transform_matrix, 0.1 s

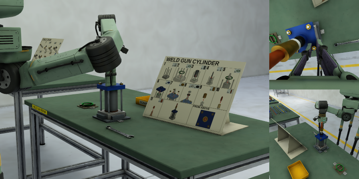R 637 28 174, 10 10 -99, -24 -96 -13, 13. Base. Camera -196 -1355 408, 56 81 -17, 82 -57 0
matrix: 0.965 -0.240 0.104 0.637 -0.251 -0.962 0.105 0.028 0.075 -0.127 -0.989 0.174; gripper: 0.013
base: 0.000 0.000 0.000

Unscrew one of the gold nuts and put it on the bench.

matrix: 0.971 0.213 0.108 0.637 0.201 -0.974 0.106 0.031 0.127 -0.081 -0.989 0.174; gripper: 0.023
